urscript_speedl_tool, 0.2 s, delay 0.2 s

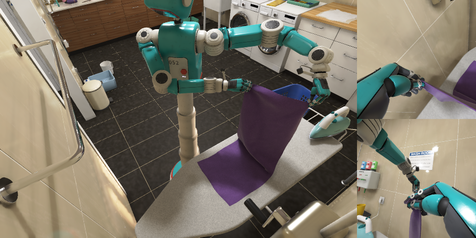R 253 495 650, 91 37 17, 39 -65 -65, 0, tips 9 27 83, 17 34 83, 2 32 85, -8 28 81, -17 30 72. L 426 491 509, -29 95 -9, -30 0 95, 0, tips 10 -30 82, 14 -36 84, 2 -29 83, -8 -29 81, -18 -30 72. Camera 1771, -6 72 69, 100 9 0

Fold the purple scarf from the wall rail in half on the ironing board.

speedl(in_tool([-0.073, -0.068, 0.040, 0.00, 0.00, 0.00]), a=5) # right
rq_move(255) # right
set_thumb([0.000, 0.000, 0.000]) # right
set_index([0.000, 0.000, 0.000]) # right
set_middle([0.000, 0.000, 0.000]) # right
set_ring([0.000, 0.000, 0.000]) # right
set_little([0.000, 0.000, 0.000]) # right
speedl(in_tool([-0.032, 0.001, 0.102, 0.00, 0.00, 0.00]), a=5) # left
rq_move(254) # left
set_thumb([0.000, 0.000, 0.000]) # left
set_index([0.000, 0.000, 0.000]) # left
set_middle([0.000, 0.000, 0.000]) # left
set_ring([0.000, 0.000, 0.000]) # left
set_little([0.000, 0.000, 0.000]) # left
